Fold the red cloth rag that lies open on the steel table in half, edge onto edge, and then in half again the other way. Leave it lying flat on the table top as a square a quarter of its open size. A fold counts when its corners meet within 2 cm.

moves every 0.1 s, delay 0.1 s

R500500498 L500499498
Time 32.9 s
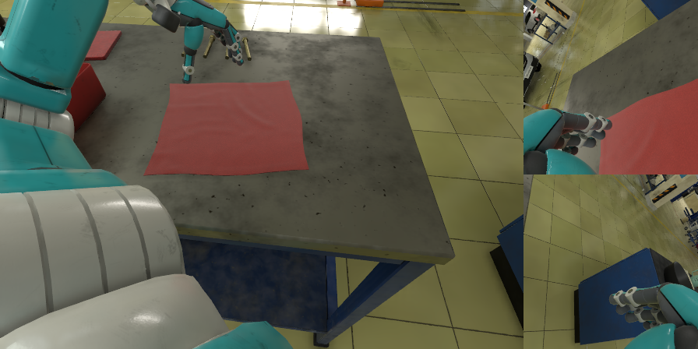C551 R556517282500600500579500562063t510492581i514569582m503570583r492570580l481569568e560501223 L483545330500600500421500438063t510508581i514431582m503430583r492430580l481431568e438545296

L500501499500499500500
L500506503499494500500
L501515509497487500500e503505501
L502524516497479501500e504509501
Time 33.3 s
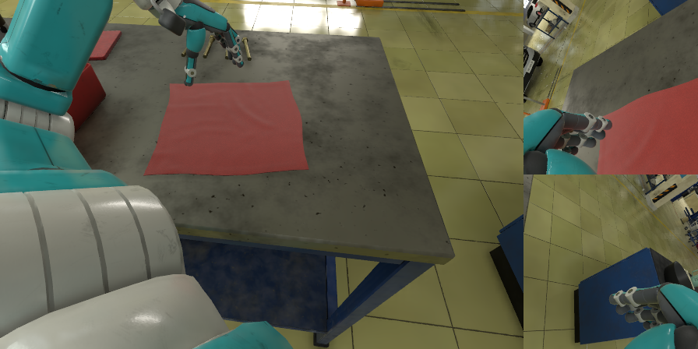C551 R556517282500600500579500562063t510492581i514569582m503570583r492570580l481569568e560501223 L483547332500600499425499434063t510508581i514431582m503430583r492430580l481431568e437546296

L504533519497474501500e505510501
L505539520499471501500e507513501
L506541518501472501500e508515501
L507539515503475501500e509514501
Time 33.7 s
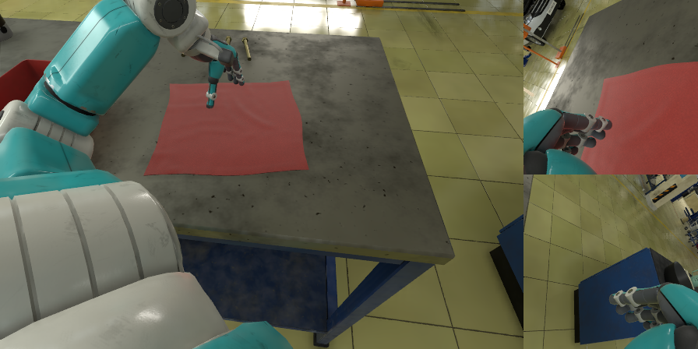C551 R556517282500600500579500562063t510492581i514569582m503570583r492570580l481569568e560501223 L485562340500600495455495411063t510508581i514431582m503430583r492430580l481431568e439550296

L508534511505480500500e508513500
L508527506506485500500e507510500
L506518503504491499500e505507501
L504508501503496499500
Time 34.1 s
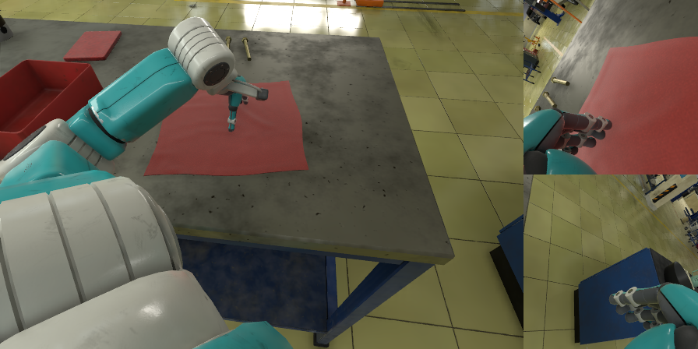C551 R556517282500600500579500562063t510492581i514569582m503570583r492570580l481569568e560501223 L488575345500600501479501402063t510508581i514431582m503430583r492430580l481431568e442556296

R499499498 L501502499
hold
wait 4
L499498497
hold
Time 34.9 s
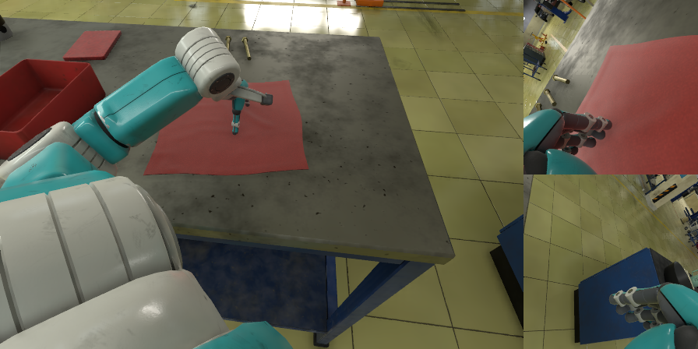C551 R556517282500600500579500562063t510492581i514569582m503570583r492570580l481569568e559500223 L489576345501600503481503402063t510508581i514431582m503430583r492430580l481431568e443557296

L499499497
hold
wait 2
L500500498
L500502498
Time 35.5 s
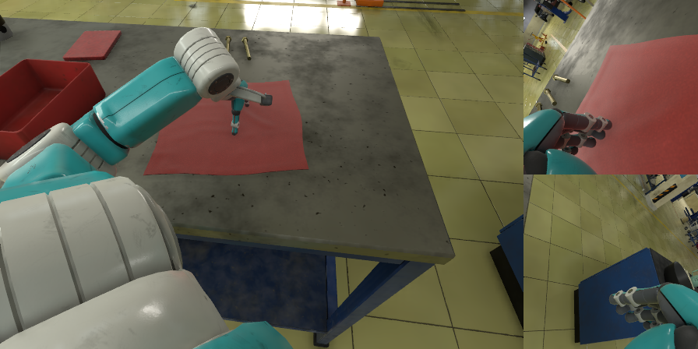C551 R556517282500600500579500562063t510492581i514569582m503570583r492570580l481569568e559500223 L489576345501600503481503402063t510508581i514431582m503430583r492430580l481431568e443557296

L499504499
L499505499
L499505498
L500505498
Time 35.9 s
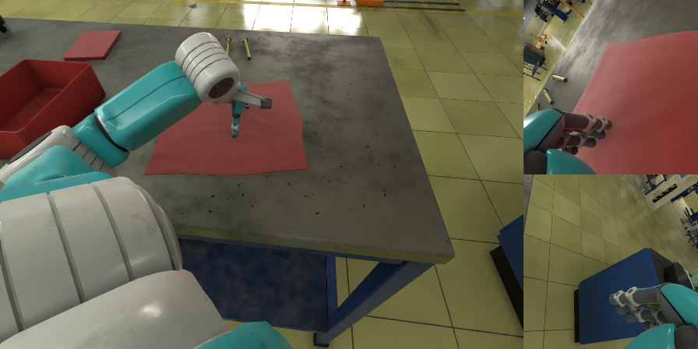C551 R556517282500600500579500562063t510492581i514569582m503570583r492570580l481569568e559500223 L489578345501600503481503402063t510508581i514431582m503430583r492430580l481431568e443558295

L500505498
L499505499
L499505498
L500499498
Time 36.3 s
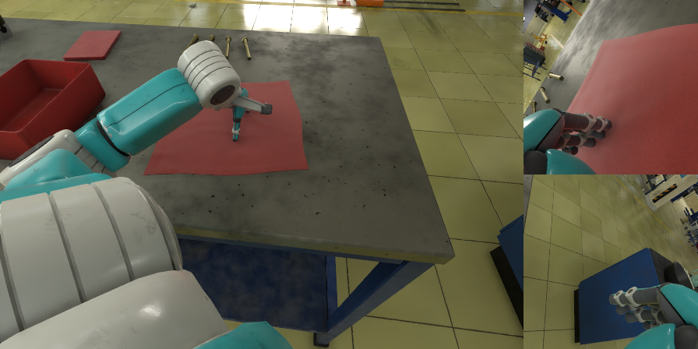C551 R556517282500600500579500562063t510492581i514569582m503570583r492570580l481569568e559500223 L489580345501600503481503402063t510509581i514431582m503430583r492430580l481431568e443558295

hold
L499499499
hold
Lt500498501
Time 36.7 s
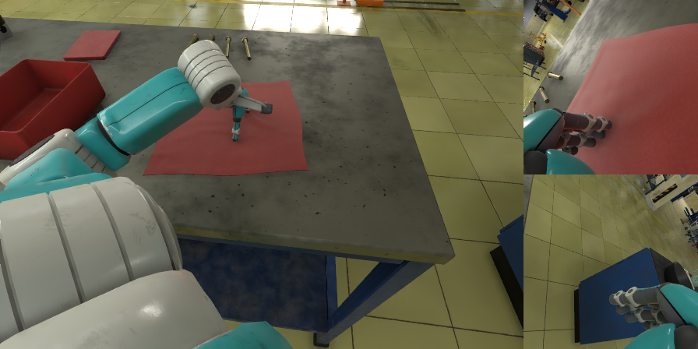C551 R556517282500600500579500562063t510492581i514569582m503570583r492570580l481569568e559500223 L489580345501600502481503402063t510509581i514431582m503430583r492430580l481431568e443558295

hold
Rt500509501i500491501m500491500r500491500l500493504 L502499497
Rt500512501i500488501m500488500r500488500l500491504 L506500494500501500500
Rt500512500i500488500m500488500r500489500l500490503 L513501489500504500500
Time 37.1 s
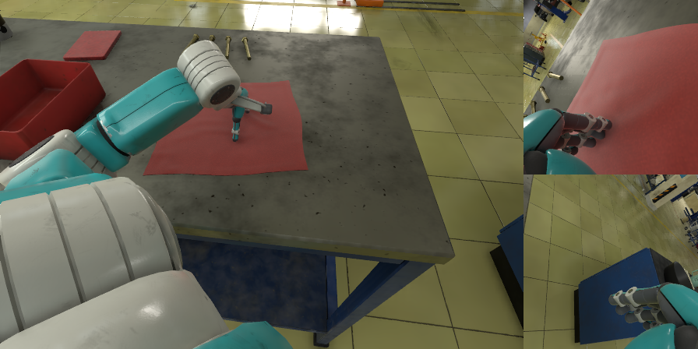C551 R556517282500600500579500562063t510495582i514567583m503568583r492568580l481567569e559500223 L489580345501600503481503402063t510508581i514431582m503430583r492430580l481431568e443558295

Rt500510500i500491500m500488500r500489500l500491501 L519501484500506500500
Rt500502500i500500499m500499500r500494500 L524501480500507500500
Rt501515498i500493499m500495499r500495500l500495500 L526501479500507500500t502499501
Rt500503500i500499500m500499500 L526501479500507500500t503499501
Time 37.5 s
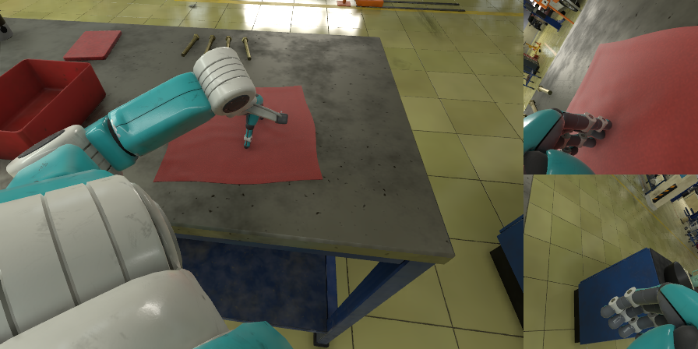C551 R556517282500600500579500562036t510508582i514554583m503554583r492553580l481554572e560500223 L496580339501600502474502403063t508508581i514431582m503430583r492430580l481431568e445558297

Rt501516496i500491499m500493499r500498500 L526500479501508500500
Rt500497500i500499500m500498500 L526500479500508500500t503498501
L527501479500508499500t503498501
R499503499500499500500 L527501479500507499500t503498501
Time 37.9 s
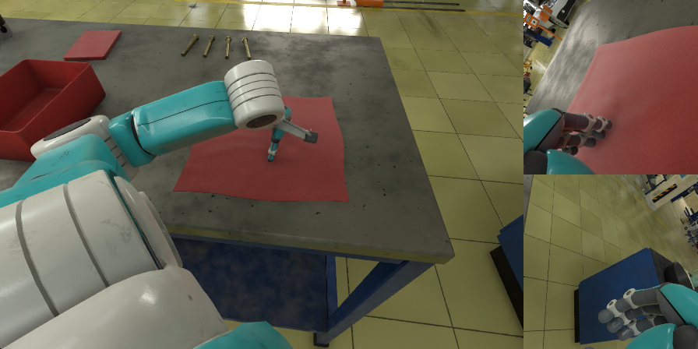C551 R556517282500600500579500562020t511519581i514548582m503549582r492551580l481552572e559500223 L507580331500600502464502407063t509508581i514431582m503430583r492430580l481431568e449557301

R499511501500497500500 L527500478500507500500
R499520504500494500500 L526501479500508500500
R498530508500490500500 L524501480501507500500
R497537511501488500500 L522501482501506500500
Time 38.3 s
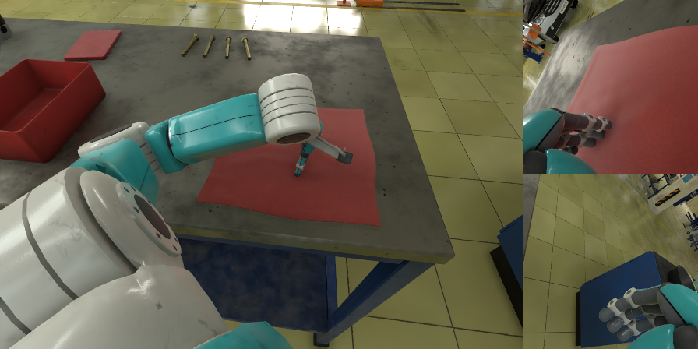C551 R555521283500600499576500565028t510512582i514550583m503550582r492551580l481552572e561503224 L518580323501600502455502411063t510508581i514431582m502430583r492430580l481431568e459562303

R496540514501488500500 L519501485500506499500
R496539517500487500500 L513498489500504499500t503497501
R495538520500487500500 L504493494500502500500
R495536521501487500500 L495487500t500490501i500509501m500510500r500510500l500507504
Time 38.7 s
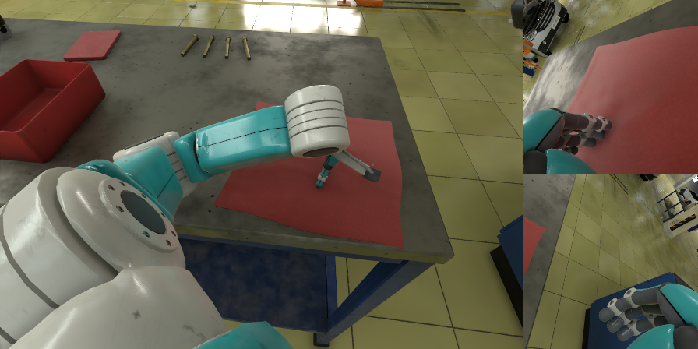C551 R554537289500600500563500577028t510512582i514550583m503550582r492551580l481552572e564511227 L526580318501600502448502415063t511507581i514431582m503430583r492430580l481431568e466565303

R494535523501487500500 L484482506500498500500t498487500i500512501m500512500r500512500l500509504
R494534524501488500500 L475481510500496500500t498489500i500512500m500512500r500511500l500510504
R494532526501488500500 L469485514500493500500t499490499i500509499m500511500r500511500l500509501
R494531527501487500500 L466490516500491500500t500495500i500501500m500502500r500506500
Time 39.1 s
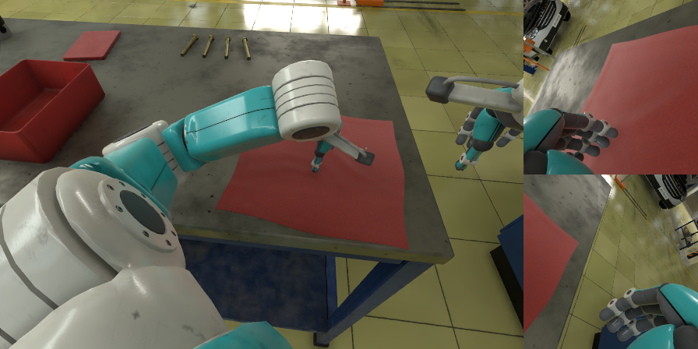C551 R551552300500600500548500588028t510512582i514550583m503550582r492551580l481552572e563520233 L520574320501600502450502414043t511495582i514442583m503442583r492441580l481440572e462561304

R494530527500487500500 L464493516500490500500t501479496i500509499m500507499r500505500l500505500
R494528525500489500500 L465496515500490501500t500496500i500503500m500502500
R495526520501493499500 L468500514500491501500t501485496i500511498m500507499
R497522514501496500500 L472503512500492500500t499508501i500499500m500501500
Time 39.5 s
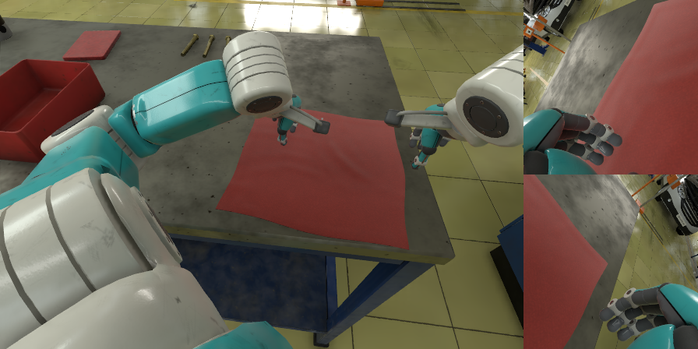C551 R549565311500600500532500595028t510512582i514550583m503550582r492551580l481552572e557529241 L506571327501600501462501408020t511480581i514451582m503449582r492449580l481448572e450556302

R498518507 L478507509500493500500
R499513502 L485507505500495501500i500496501
R499506499 L493504502500497501500
hold
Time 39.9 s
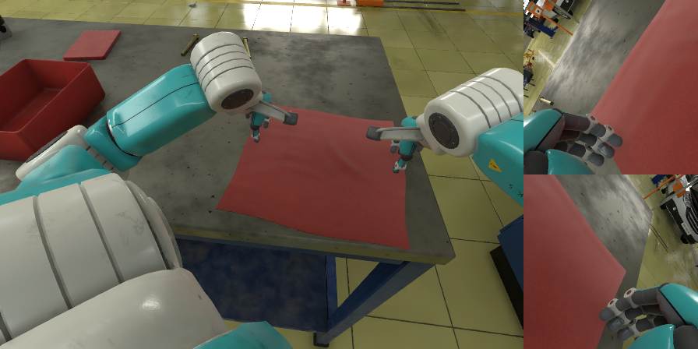C551 R549573316500600501528500596028t510512582i514550583m503550582r492551580l481552572e553534245 L497573331500600501471501404026t510486582i514450583m503450582r492449580l481448572e445559296

hold
L499499498
hold
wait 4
R499499496
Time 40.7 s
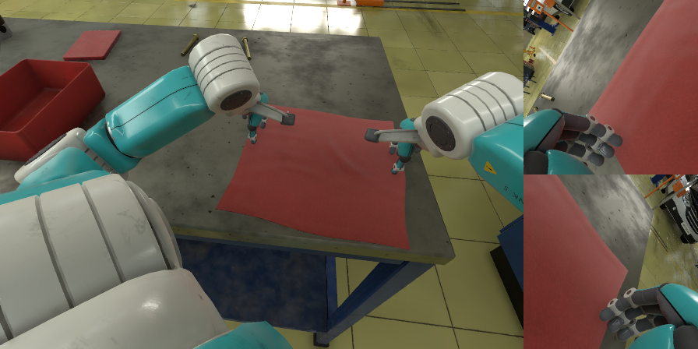C551 R548574316500600501528499596028t510512582i514550583m503550582r492551580l481552572e553534245 L497574332500600501472501404028t510488582i514450583m503450582r492449580l481448572e445559296

R499499495
hold
hold
hold
R500505502500497499500 L499505496500498499500
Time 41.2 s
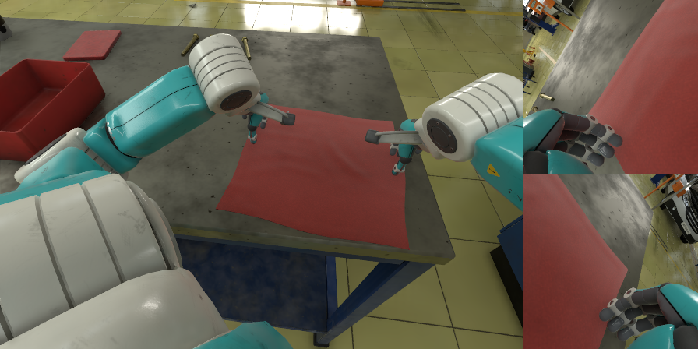C551 R548573316500600501529499596028t510512582i514550583m503550582r492551580l481552572e553534245 L497574332500600501472501404028t510488582i514450583m503450582r492449580l481448572e445559296

R502511505500495499500 L499511494500495499500
R502513505500495500500 L499513494500495500500
R501512502500496500500 L499511495500497500500
R500509499 L500508497
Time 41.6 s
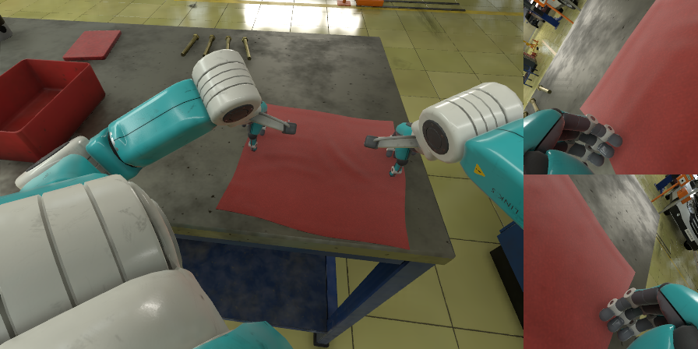C551 R549577318500600500523500597028t510512582i514550583m503550582r492551580l481552572e550537246 L497577330500600501477501403028t510488582i514450583m503450582r492449580l481448572e445561295

R499505498 L500505498
R499502497 L499502499
L499501499
Lt500501500
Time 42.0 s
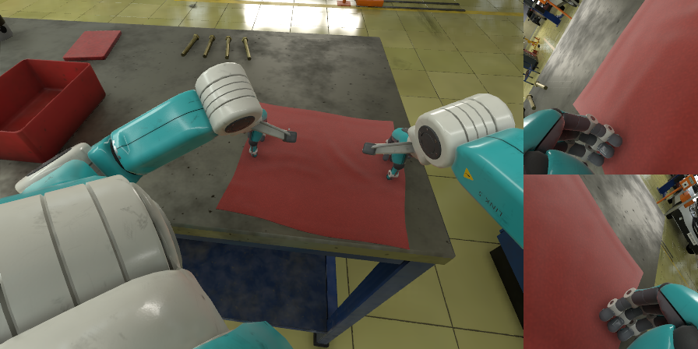C551 R549580319501600500522499598028t510512582i514550582m503550582r492551580l481552572e549538247 L497580330500600501478501403028t510488582i514450583m503450582r492449580l481448572e445562294

Rt500505500i500496500m500496500r500495500l500494500 Lt500496500i500505500m500504500r500505500l500504500
hold
Ri500496500m500496500r500495500l500494500 Li500505500m500504500r500505500l500504500
Rt500503500i500496500m500496500r500495500l501495500 Lt500496500i500505500m500504500r500505500l500505500
